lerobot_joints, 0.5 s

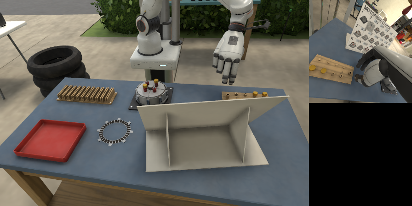R joints -59 22 95 -62 70 75, 476 460 111, -1 -2 -100, 97 -25 0, 25, tips 22 44 176, 34 90 178, 9 90 178, -14 57 94, -30 55 84. Torso joints 475. Base. Camera 1304 316 636, -75 -19 -64, -19 98 -7
{"j1.pos": -59.3, "j2.pos": 22.4, "j3.pos": 94.9, "j4.pos": -61.8, "j5.pos": 70.3, "j6.pos": 74.9, "grip.pos": 18, "thumb_x.pos": 21.6, "thumb_y.pos": 43.6, "thumb_z.pos": 176.4, "index_x.pos": 33.7, "index_y.pos": 89.5, "index_z.pos": 178.2, "middle_x.pos": 8.6, "middle_y.pos": 90.0, "middle_z.pos": 178.0, "ring_x.pos": -13.8, "ring_y.pos": 57.3, "ring_z.pos": 93.6, "little_x.pos": -29.9, "little_y.pos": 55.3, "little_z.pos": 84.4, "t1.pos": 475.0, "forward.pos": 0.0, "left.pos": 0.0, "turn_left.pos": 0.0}

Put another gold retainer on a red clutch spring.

{"j1.pos": -60.6, "j2.pos": 27.6, "j3.pos": 89.7, "j4.pos": -50.5, "j5.pos": 47.3, "j6.pos": 54.2, "grip.pos": 18, "thumb_x.pos": 21.7, "thumb_y.pos": 43.6, "thumb_z.pos": 176.4, "index_x.pos": 33.7, "index_y.pos": 90.0, "index_z.pos": 178.2, "middle_x.pos": 8.6, "middle_y.pos": 90.0, "middle_z.pos": 177.9, "ring_x.pos": -13.8, "ring_y.pos": 57.4, "ring_z.pos": 93.1, "little_x.pos": -29.5, "little_y.pos": 55.4, "little_z.pos": 84.3, "t1.pos": 474.9, "forward.pos": 0.0, "left.pos": 0.0, "turn_left.pos": 0.0}
